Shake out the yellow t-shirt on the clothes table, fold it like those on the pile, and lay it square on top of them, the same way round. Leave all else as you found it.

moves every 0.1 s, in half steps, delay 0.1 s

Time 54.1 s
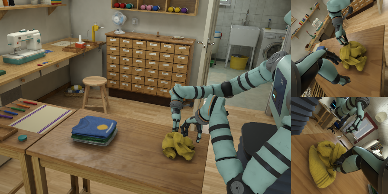C523 R545659513495598479479479405000t512531606i519541605m505543606e619621565 L556641471503600496562495422051t512492604i518429606m503429605e580635393

R502466500500516500500i496484492
R500464498500516500500
R500462498500518500500
R500462500500520500500
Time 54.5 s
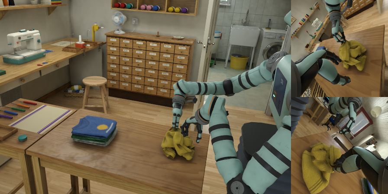C523 R545652513493598481466479408000t512531606i519541605m505543606e622620568 L556641471503600496562495422051t512492604i518429606m503429605e580635393

R498462500500522500500
R498464498500522500500
R498464498500522500500
R498464500500522498500
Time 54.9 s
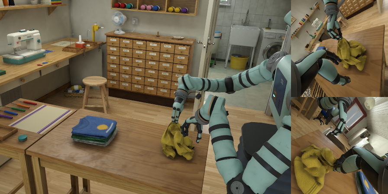C523 R544644513490598483451480415000t512531606i519541605m505543606e623617571 L556641471503600496562495422051t512492604i518429606m503429605e580635393

R498466500500520498500
R498468500502520500500
R498468498500522500500
R498470498500522500500
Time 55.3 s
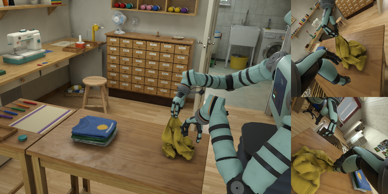C523 R543638513488598485438481424000t511531606i519541605m505543606e623614574 L556641471503600496562495422051t512492604i518429606m503429605e580635393

R496472500502520500500
R496474500500520500500e494498498
R496476498500522500500
R496478498502522500500
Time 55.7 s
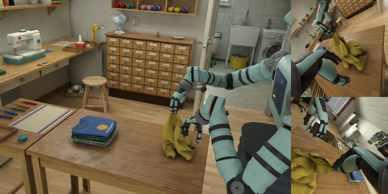C523 R542632513486598487426481435000t511531606i519541605m505543606e622613574 L556641471503600496562495422051t512492604i518429606m503429605e580635393

R496482500502520500500
R496486500500518500500
R496488498500516500500
R496490500500514500500
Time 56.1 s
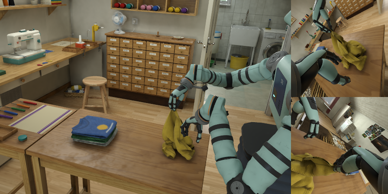C523 R541630514485598490418482446000t511531606i519541605m505543606e621613574 L556641471503600496562495422051t512492604i518429606m503429605e580635393

R498492500500512500500
R498494498502510500500
R500494498502506500500
R500496498500504500500
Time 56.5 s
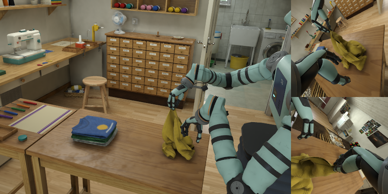C523 R540629514484598492414482453000t511531606i519541605m505543606e620613573 L556641471503600496562495422051t512492604i518429606m503429605e580635393

hold
hold
R502496500
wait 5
R502494498 L500496498500500498500
